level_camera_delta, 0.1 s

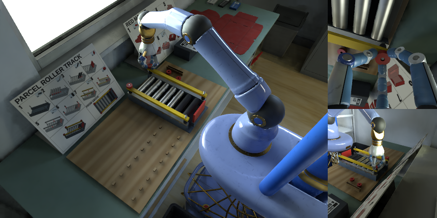R -70 778 885, 1 100 0, -70 1 72, 23, tips 0 -19 146, 17 9 146, -18 10 146. Base. Camera 900, 0 79 61, 100 0 0

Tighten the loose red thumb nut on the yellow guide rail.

R500499501501559500485t500512494i484494492m514492493 B500500500
